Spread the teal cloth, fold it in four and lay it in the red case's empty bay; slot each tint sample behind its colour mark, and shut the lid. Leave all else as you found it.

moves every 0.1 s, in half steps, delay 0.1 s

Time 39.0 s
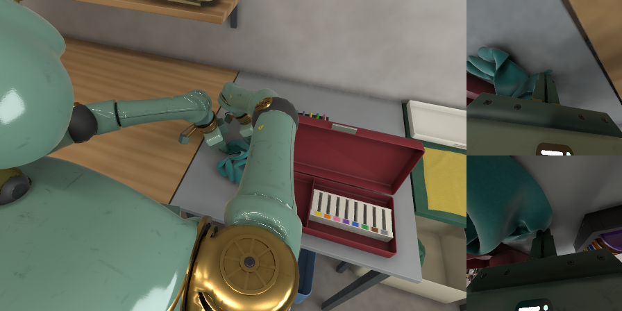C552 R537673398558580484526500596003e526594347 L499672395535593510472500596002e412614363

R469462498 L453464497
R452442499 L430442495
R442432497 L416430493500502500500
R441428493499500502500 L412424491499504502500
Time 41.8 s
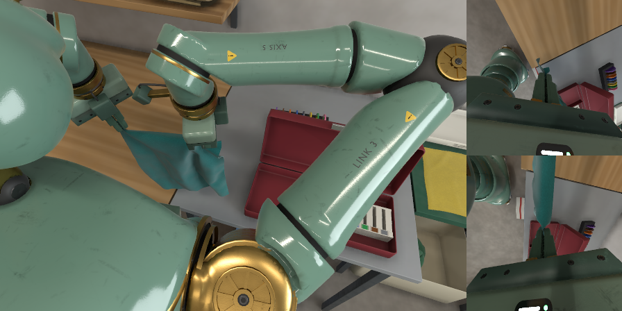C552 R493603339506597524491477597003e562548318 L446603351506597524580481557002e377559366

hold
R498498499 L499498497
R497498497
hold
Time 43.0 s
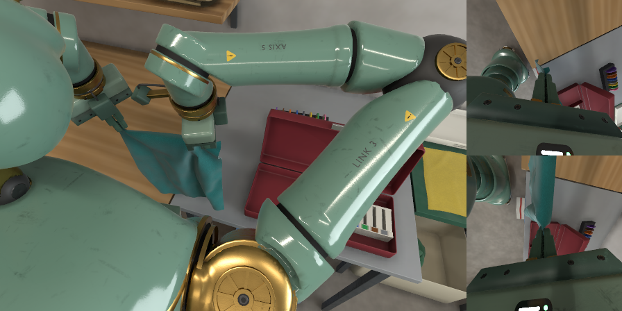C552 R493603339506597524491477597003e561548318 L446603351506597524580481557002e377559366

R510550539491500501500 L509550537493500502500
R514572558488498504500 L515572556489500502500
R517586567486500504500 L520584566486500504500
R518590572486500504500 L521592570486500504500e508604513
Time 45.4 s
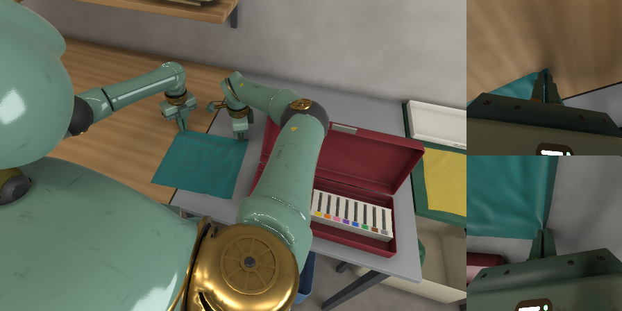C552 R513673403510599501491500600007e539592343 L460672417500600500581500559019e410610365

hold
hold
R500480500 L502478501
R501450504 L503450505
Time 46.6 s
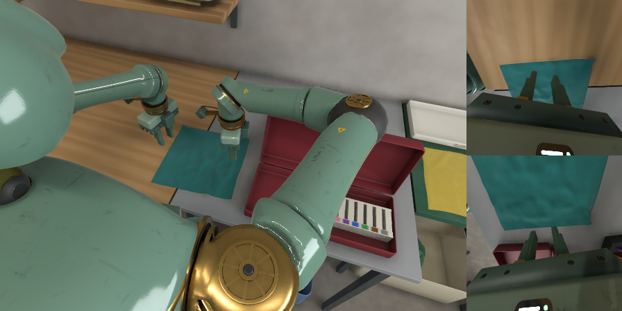C552 R505657373504600500512499599030e559581332 L452656386501600503550498587030e382608367

R479494413498516506500 L473492411495468503500
R485496438499510504500 L481496437496478501500
R491498465499506502500 L491498465497486501500
R495500484 L495498484
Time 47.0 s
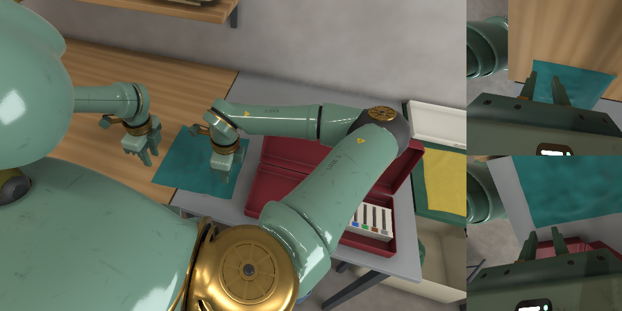C552 R501656354501600501524499597030e565582326 L447654367500600501528499596030e374604367

hold
hold
R501502498 L500504500
R501518498 L501520498
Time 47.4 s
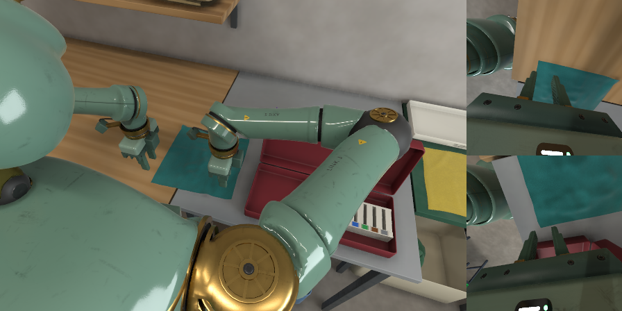C552 R500656352501600501525499597030e565583326 L446654366500600501525499597030e374603367

R503536499 L503536497
R503544499499500502500 L504546495498498499500
R503546499 L503548497e501542485
R503550499 L503548497
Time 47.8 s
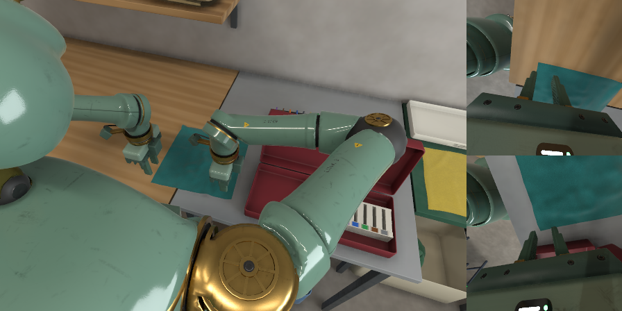C552 R501663352500600500525500597030e565587326 L447661365500600500525500597030e374608366

R501548498500498500500 L503546497
R501540498 L503540497
R501530498 L501532496
R500516500 L501518498
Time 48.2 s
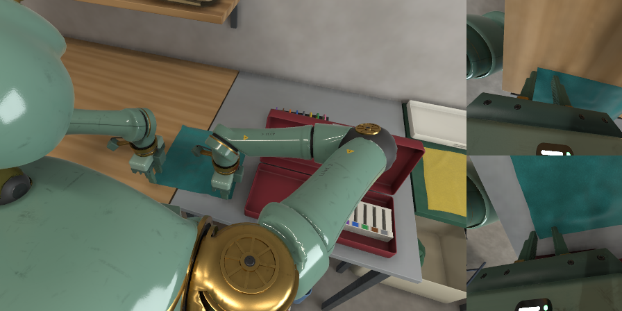C552 R501673351500600500524500597030e564593327 L447671365500600500524500597030e375616363

R500504500
hold
hold
L501506498
L501508498
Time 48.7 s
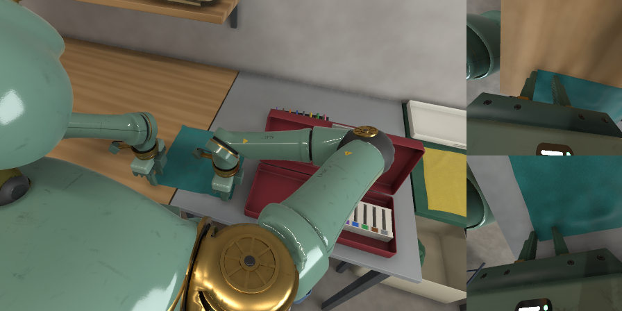C552 R501675351500600500524500597030e564594327 L448673365500600500524500597030e375617362

hold
hold
R500504500500500500490 L500508500498500499490
R500504500500500500490 L500508500498500499490
R500504500500500500490 L499508497498500499490
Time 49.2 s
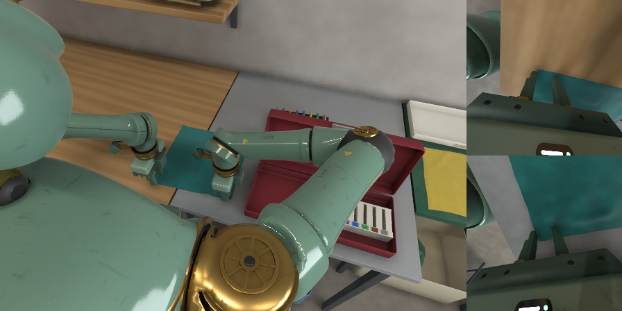C552 R501675351500600500524500597022e564594327 L448673365500600501524499597030e375618362

R500504500500500500490 L499508497497500501490
R500504500500500500494 L499508497497500501490
R500504500498500499495 L499508497498500499495
R501504498 L499508497498500499495
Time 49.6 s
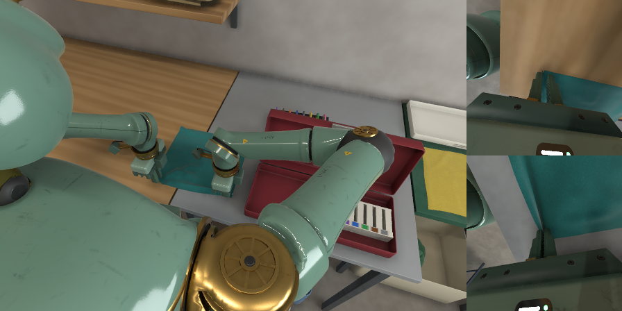C552 R501675351500600500524500597003e564594327 L448673365500600501524500597011e375617363

L499508497498500499495
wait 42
R501502498
L498504499
R501500498 L498502499
hold
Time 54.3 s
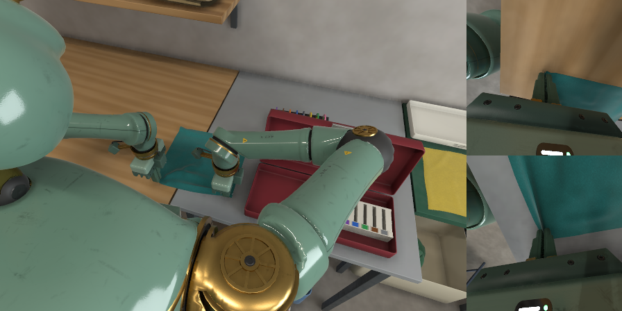C552 R501675351500600500524500597003e564594327 L448673365500600500524500597002e375618362

hold
R502472511 L502474511
R506442527 L506444527
R509426543 L512424544
R514422558 L516420560
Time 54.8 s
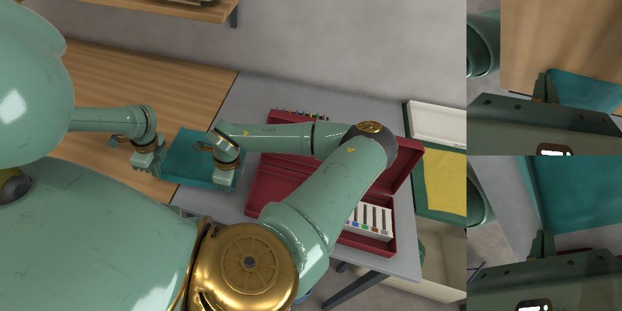C552 R502668354500600500524500597003e564590327 L448667368501600500524500597002e375613364

R519428576 L521428577e529454520
R520442591 L522444590e539468515
R521470594498500493500 L525470595e546484509
R523494594498500487500 L525494595502498501500e551498505
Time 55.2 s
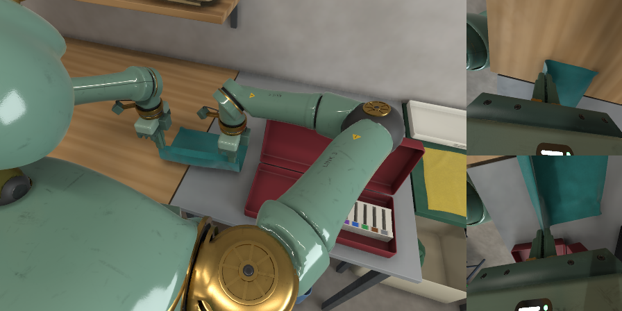C552 R506653371500600499524501597003e562580329 L452652384500600499524501597002e381603369

R525522595496500480500 L525524595
R527544587495500477500 L522546590
R522550571498500480500 L518554572
R514548551501500485500 L512550551
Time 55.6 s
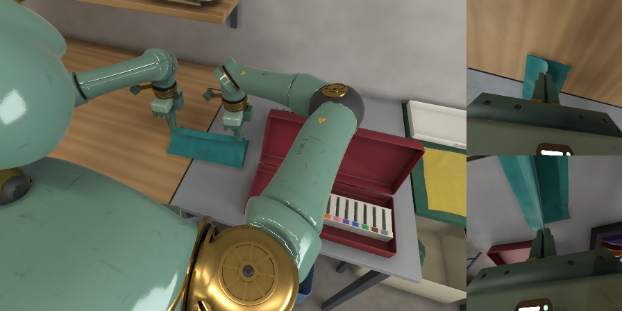C552 R511657391513599495524502597003e547581340 L458656404500600498524502597002e395605369

R511550537501500492500 L509550537
R507550528 L507550530
R506546521501500496500 L505546523
R504540514 L504540514
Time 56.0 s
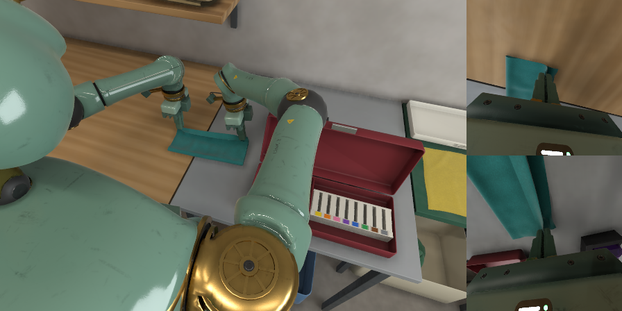C552 R514667400519598494524501597003e536588344 L460666414500600498524502597002e405608367

R502524507 L502524507
hold
hold
hold
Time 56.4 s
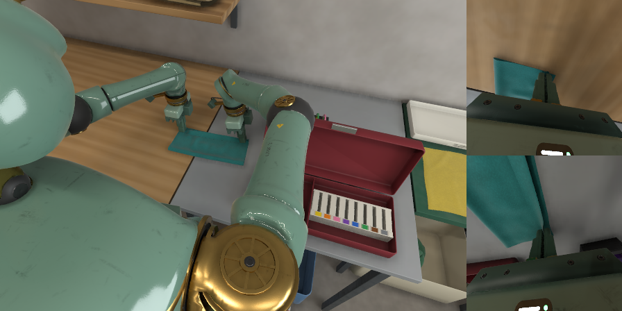C552 R514673403520598494524501597003e533592345 L461672416500600499524501597002e409610365

R501500498500500500527 L498500499502500501528
hold
hold
hold
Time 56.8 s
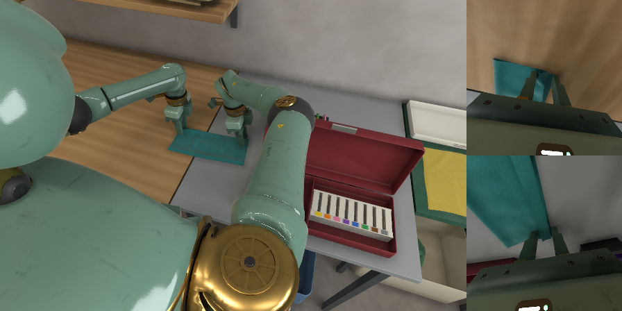C552 R514673403520598494524501597030e533592345 L460672416499600500524500597030e409610365

R498494499 L500494500
R498474499 L493470502
R499450497502498501500 L482442502
R495434496501490503500 L465420499
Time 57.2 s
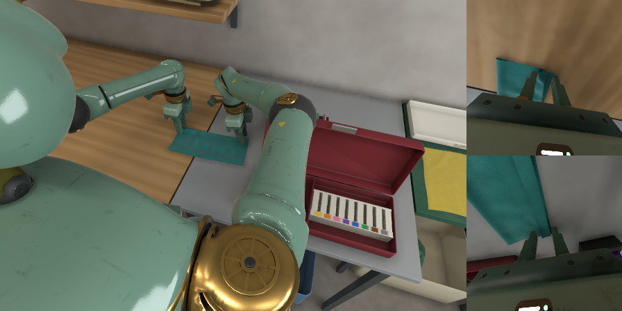C552 R514669403520598495524500597030e533591345 L459667416499600500524500597030e407609366

R485432493499478502500 L447414488498500499500
R470452490501458504500 L423432472
R455476485499436508500 L401454456
R447488482499426510500 L391468448
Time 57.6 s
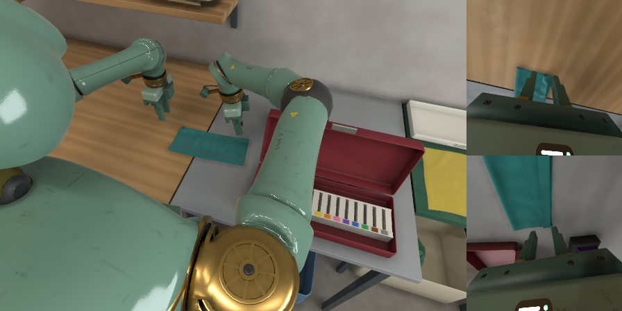C552 R509657401518598500499500600030e538581344 L446652412500600501524499597030e391604369

R447490482497424509500 L390470446
R445492481495422509500 L388470443
R444492479494422511500 L388470443
R446490478492424510500 L388470443
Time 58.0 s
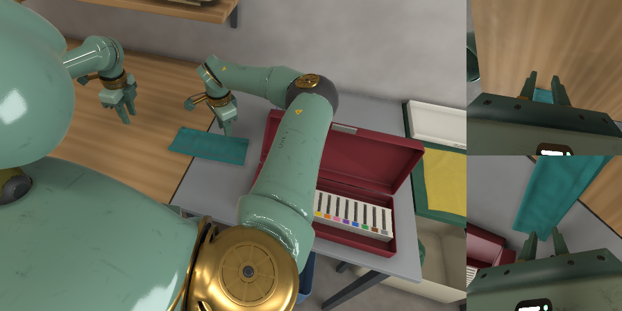C552 R497656397509599506443500582030e539579343 L422645401500600501524499597030e363602365

R448492478491426508500 L391472446
R452492480492432506500 L402474452
R461492483494442504500 L417478457
R473494487495456503500 L439482469
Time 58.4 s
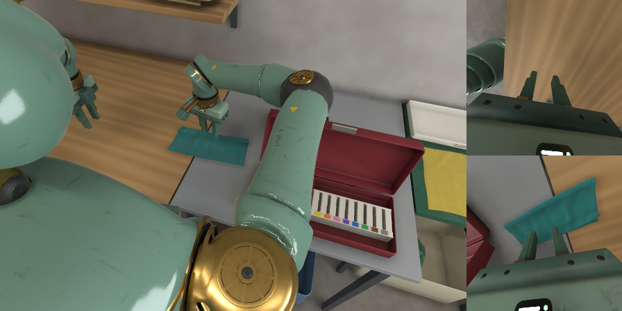C552 R487654393501600502409500542030e537577344 L399639390500600501524499597030e341596352

R482498492496474501500 L460488480
R491500497497486501500 L479494489
L491498495500500500500
R501498498
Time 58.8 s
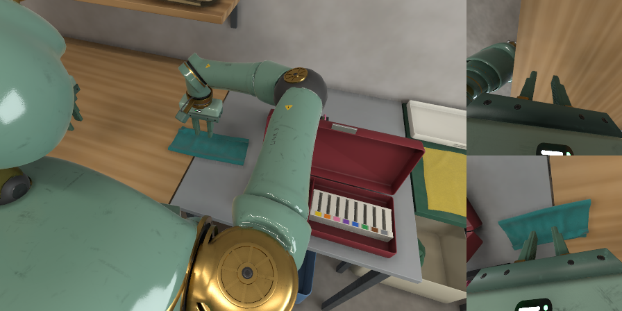C552 R483654391500600500403500524030e534577345 L392637386500600500524500597030e333594345

hold
hold
hold
R503520505500500500540
R504542512500500500540
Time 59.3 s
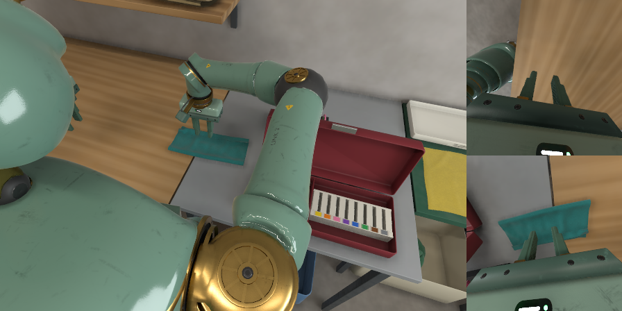C552 R483653391499600500403500524030e535577345 L392637386500600500524500597030e333593345

R505552516501500498525
R507552517
R507552517
R507552517
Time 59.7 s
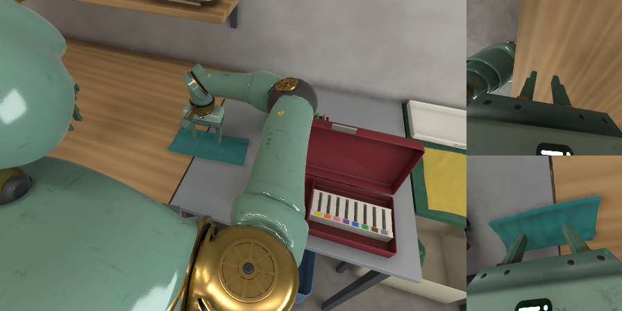C552 R484664395500600500403500524072e531584346 L392637386500600500524500597030e333593345

R508546515
R504536512
R503518505
R502504501
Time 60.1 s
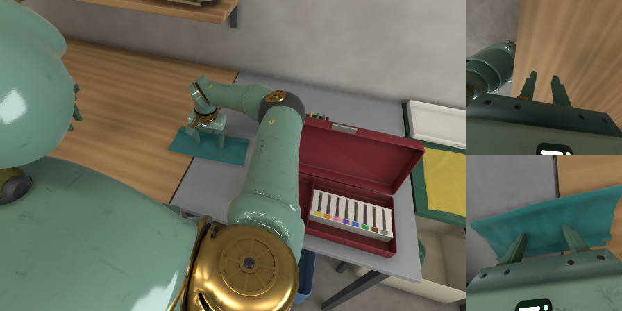C552 R485674398500600500403500524072e528591347 L392637386500600500524500597030e333593345

hold
hold
R501502498500500500490
R501502498500500500490
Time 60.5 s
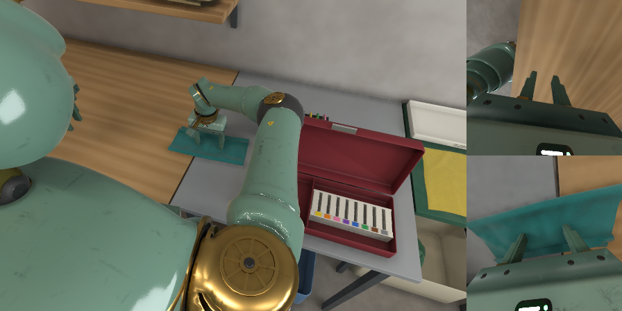C552 R486675398500600500403500524070e528591347 L392637386500600500524500597030e333593345

R501500498500500500490
R501500498500500500490
R500502500500500500490
R500502500500500500490
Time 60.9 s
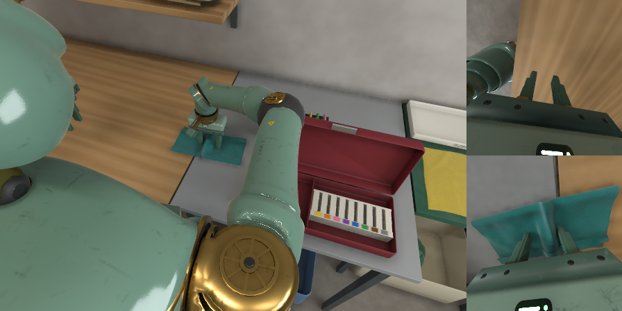C552 R486675398500600500403500524047e528591347 L392637386500600500524500597030e333594345

R501500498500500500490
R501500498500500500490
R501502498500500500490
R501502498500500500490
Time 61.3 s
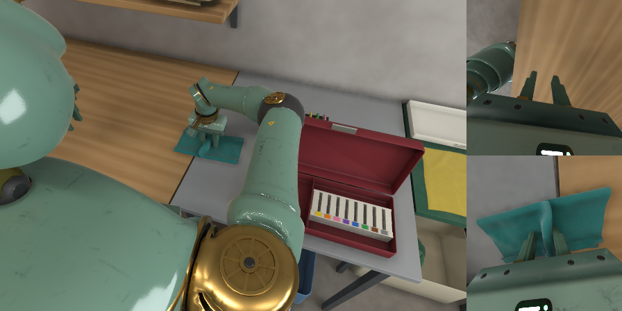C552 R486675398500600500403500524030e528591347 L392637386500600500524500597030e333594345

R501500498500500500490
R501502498500500500490
R500502500500500500491
R500500500500500500494
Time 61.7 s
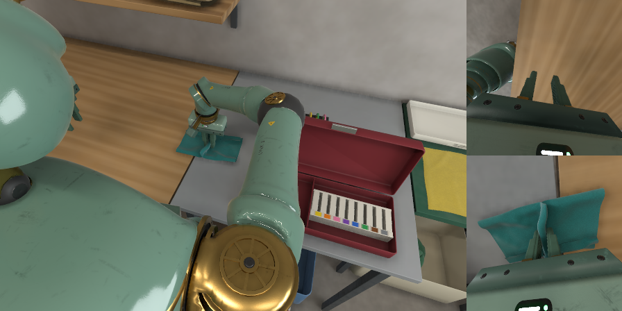C552 R486675398500600500403500524009e528591347 L392637386500600500524500597030e333593345

R501500498500500500495
hold
hold
hold
R500502500500500500490
